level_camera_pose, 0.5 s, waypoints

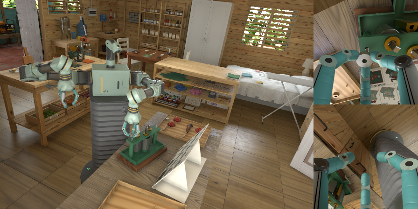R -466 582 1116, 0 100 0, 0 0 100, 46, tips 0 -31 147, 27 16 147, -27 15 146. L -72 696 1028, 0 100 0, 25 0 97, 22, tips 0 18 146, 18 -11 146, -16 -9 146. Base. Camera 910, 5 43 90, 99 -10 0
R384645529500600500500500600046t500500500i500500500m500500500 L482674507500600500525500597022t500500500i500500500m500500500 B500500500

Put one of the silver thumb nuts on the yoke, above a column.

Rm500501500 L483676508500600500525500597007t500483492i478513487m520510489
